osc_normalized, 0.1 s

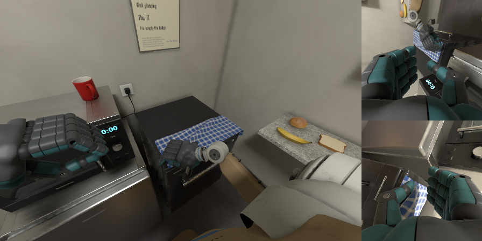R 442 -187 48, 63 53 -57, 43 36 82, 32, tips 0 -31 180, 43 27 184, 14 27 184, -14 27 184, -43 27 184. L 391 49 340, 8 -85 -52, -10 51 -86, 26, tips 0 27 180, 43 -24 183, 14 -24 183, -14 -24 183, -43 -24 183. Head -31 39. Camera 93 -45 604, 66 -41 -63, -52 -85 0

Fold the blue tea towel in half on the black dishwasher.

[-0.013, 0.003, 0.007, 0.000, 0.000, 0.000, 0.59, 0.000, 0.000, 0.000, 0.000, 0.000, 0.000, 0.000, 0.000, 0.000, 0.000, 0.000, 0.000, 0.000, 0.000, 0.000, 0.000, 0.000, 0.000, 0.000, 0.000, 0.000, 0.66, 0.000, 0.000, 0.000, 0.000, 0.000, 0.000, 0.000, 0.000, 0.000, 0.000, 0.000, 0.000, 0.000, 0.000, 0.000, 0.000, 0.000]
